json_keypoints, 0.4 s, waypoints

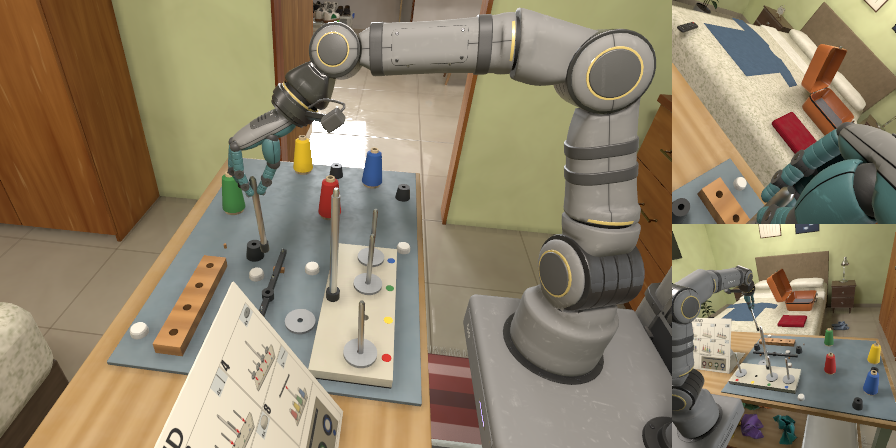R 533 -29 327, 5 10 -99, 97 23 7, 2, tips 13 31 104, 18 46 105, 4 45 106. Base. Camera 364 497 662, 8 -80 -59, -99 -11 3
{"arm": {"points": [527.2, -40.8, 446.1, 522.2, -31.9, 326.0, 543.5, -26.8, 327.5], "thumb": [12.6, 30.9, 104.1], "index": [17.8, 45.8, 105.4], "middle": [3.9, 45.2, 105.5]}, "base": [0.0, 0.0, 0.000]}

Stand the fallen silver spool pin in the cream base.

{"arm": {"points": [389.2, -88.4, 417.3, 383.1, -72.0, 298.2, 401.2, -63.7, 300.0], "thumb": [13.7, 40.6, 101.0], "index": [17.0, 38.5, 102.6], "middle": [3.3, 42.4, 103.9]}}
